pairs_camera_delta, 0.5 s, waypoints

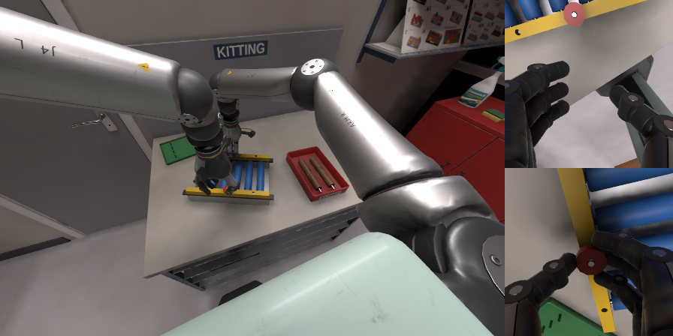R -82 -74 758, 0 65 76, -19 74 -64, 26, tips 0 -20 145, 23 12 144, 0 23 147, -23 11 144. L -97 60 503, 0 65 76, 92 30 -26, 41, tips 0 30 145, 23 -28 146, 0 -29 147, -23 -28 146. Base. Head -22 49. Camera 1477, 0 -65 -76

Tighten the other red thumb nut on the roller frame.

R: position x=+0 y=+1 z=-1 rotation rx=-0.2 ry=+42.2 rz=+49.0 grip=-15 thumb thumb_x=+0 thumb_y=+11 thumb_z=-3 index index_x=+0 index_y=+1 index_z=+0 middle middle_x=+0 middle_y=-13 middle_z=-4 ring ring_x=+0 ring_y=+2 ring_z=+0 | L: position x=+0 y=+0 z=+0 rotation rx=-0.4 ry=+0.0 rz=+0.1 grip=-1 thumb thumb_x=+0 thumb_y=+0 thumb_z=+0 index index_x=+0 index_y=+0 index_z=+0 middle middle_x=+0 middle_y=+0 middle_z=+0 ring ring_x=+0 ring_y=+0 ring_z=+0 | base forward=+0 left=+0 turn_left=+0.0
